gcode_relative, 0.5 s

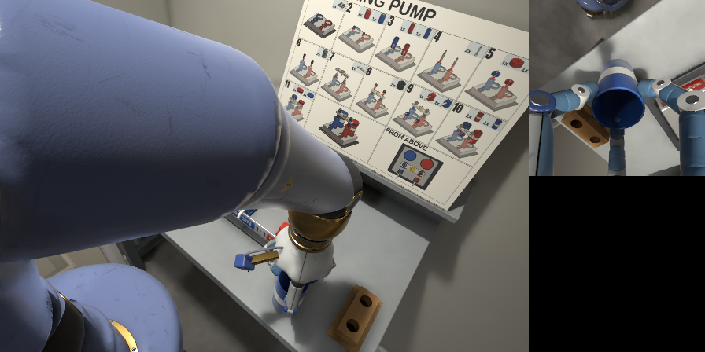R 341 -184 92, 0 0 -100, 94 34 0, 47, tips 0 -30 146, 28 16 146, -28 16 146. Base. Camera 105 -231 589, 61 32 -73, 54 -84 8

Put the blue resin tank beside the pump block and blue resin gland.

G91 G1 X0.6 Y-0.4 Z49.0 A-0.1 B-0.1 C-1.5 S33.0
